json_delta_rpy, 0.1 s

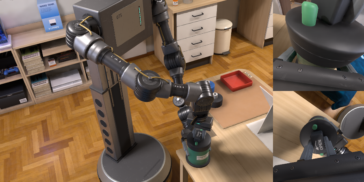R 571 -72 897, 0 0 -100, -97 -26 0, 32. L 574 -74 791, 72 -59 -37, -63 -78 1, 103. Base. Camera 1031 -922 1951, -55 56 -62, 76 64 -10

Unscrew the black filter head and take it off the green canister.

{"right": {"position": {"x": -0.6, "y": -0.5, "z": 0.3}, "rotation": {"roll": 0.1, "pitch": -0.2, "yaw": 12.0}, "grip": 0.18}, "left": {"grip": 0.82}}
